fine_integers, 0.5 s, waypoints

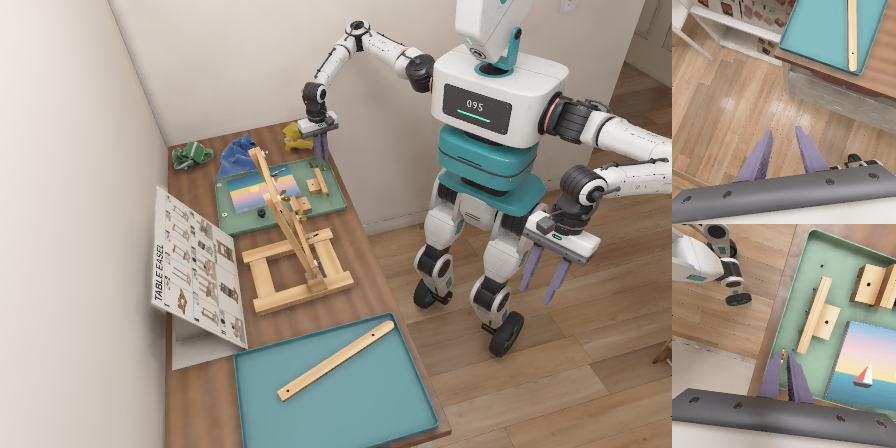R 289 -488 60, 0 0 -100, 92 -39 0, 12. L 490 381 209, 26 -1 -97, -4 -100 0, 42. Base. Camera 1194 553 1042, -48 -54 -69, -69 72 -9
28922,-48781,5953,26142,17374,19,1210,48986,38064,20860,31106,-661,4114,4185,0,0,0

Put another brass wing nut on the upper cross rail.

28652,-49250,5117,26141,17376,8,1210,48995,38067,20835,31112,-661,4109,4185,21,-1,0
